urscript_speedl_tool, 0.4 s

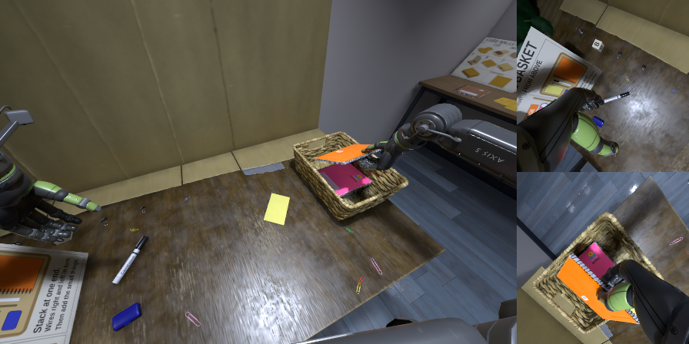R 358 397 477, -41 50 77, 37 86 -36, 2, tips 16 46 122, 21 64 125, 3 61 124, -12 59 121, -27 60 109. L -380 350 208, 59 81 4, 81 -59 4, 80, tips 15 1 124, 21 -94 125, 4 -94 125, -13 -95 121, -28 -96 107. Base. Head -8 46. Camera 1352, 0 72 69, 100 0 0

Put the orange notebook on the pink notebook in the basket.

speedl(in_tool([-0.019, 0.147, 0.083, -0.01, 0.04, 0.03]), a=5) # right
rq_move(255) # right
set_thumb([0.000, 0.000, 0.000]) # right
set_index([0.000, 0.000, 0.000]) # right
set_middle([0.001, -0.003, -0.001]) # right
set_ring([0.000, 0.000, 0.000]) # right
set_little([0.000, -0.002, 0.000]) # right
speedl(in_tool([0.000, 0.000, 0.000, 0.00, 0.00, 0.00]), a=5) # left
rq_move(43) # left
set_thumb([0.000, 0.000, 0.000]) # left
set_index([0.000, 0.000, 0.000]) # left
set_middle([0.000, 0.000, 0.000]) # left
set_ring([0.000, 0.000, 0.000]) # left
set_little([0.000, 0.000, 0.000]) # left
set_base([0.000, 0.000, 0.000])
set_head([0.00, 0.00])
